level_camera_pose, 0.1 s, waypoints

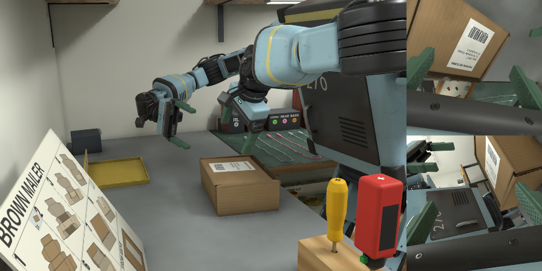R -52 247 1096, 68 25 -69, -18 97 17, 106. L 74 222 912, -25 85 46, -40 -52 76, 101. Base. Camera 1230, -1 24 97, 100 3 0
R487562524568525431482597517106 L518556478475585546460448576101 B500500500

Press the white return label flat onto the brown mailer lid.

R487561526565525428483597518110 L521552473477587545461450578110
